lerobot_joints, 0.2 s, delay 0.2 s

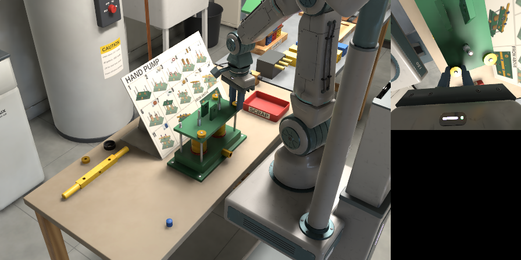R joints 15 -1 -2 139 1 42 -92, 341 -81 159, 0 1 -100, 97 -26 0, 25. Torso joints 505. Base. Camera -292 920 965, 49 -62 -61, -78 -63 0
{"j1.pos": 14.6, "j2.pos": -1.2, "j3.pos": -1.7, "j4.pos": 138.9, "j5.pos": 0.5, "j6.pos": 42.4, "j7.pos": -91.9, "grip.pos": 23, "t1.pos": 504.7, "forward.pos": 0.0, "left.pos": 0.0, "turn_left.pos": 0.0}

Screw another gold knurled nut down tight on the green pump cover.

{"j1.pos": 15.4, "j2.pos": -1.4, "j3.pos": -1.2, "j4.pos": 139.2, "j5.pos": 0.5, "j6.pos": 42.0, "j7.pos": -39.5, "grip.pos": 18, "t1.pos": 504.7, "forward.pos": 0.0, "left.pos": 0.1, "turn_left.pos": 0.0}
